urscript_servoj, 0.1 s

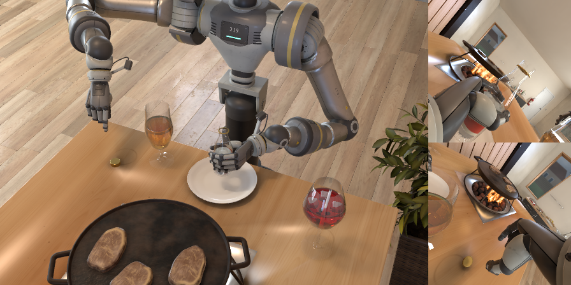R joints 108 67 -104 118 -100 56 -150, 504 -222 162, 0 0 -100, 90 43 0, 29, tips 12 11 104, 13 68 105, 5 36 62, -8 34 56, -18 33 50. L joints -6 31 -14 132 31 -22 86, 452 81 118, 34 -94 -3, -94 -34 -7, 14, tips 14 -24 102, 18 -54 103, 4 -47 102, -10 -52 101, -23 -66 91. Torso joints 420. Camera 1442 545 1069, -69 -32 -64, -42 91 0
servoj([1.8872, 1.1761, -1.8128, 2.0658, -1.7536, 0.9769, -2.6128]) # right
rq_move(164) # right
set_thumb([0.012, 0.011, 0.104]) # right
set_index([0.013, 0.068, 0.105]) # right
set_middle([0.005, 0.036, 0.062]) # right
set_ring([-0.008, 0.034, 0.056]) # right
set_little([-0.018, 0.033, 0.050]) # right
servoj([-0.1123, 0.5403, -0.2484, 2.3006, 0.5325, -0.3811, 1.4990]) # left
rq_move(210) # left
set_thumb([0.014, -0.024, 0.102]) # left
set_index([0.018, -0.054, 0.103]) # left
set_middle([0.004, -0.047, 0.102]) # left
set_ring([-0.010, -0.052, 0.101]) # left
set_little([-0.023, -0.066, 0.091]) # left
set_torso([0.420])

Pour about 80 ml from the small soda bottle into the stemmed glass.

servoj([1.8872, 1.1773, -1.8126, 2.0669, -1.7537, 0.9766, -2.6128]) # right
set_little([-0.017, 0.033, 0.050]) # right
servoj([-0.1297, 0.5395, -0.2792, 2.2570, 0.5283, -0.3185, 1.4704]) # left
rq_move(253) # left
set_thumb([0.018, -0.060, 0.084]) # left
set_index([0.017, -0.032, 0.096]) # left
set_middle([0.004, -0.043, 0.101]) # left
set_ring([-0.010, -0.048, 0.100]) # left
set_little([-0.023, -0.063, 0.092]) # left
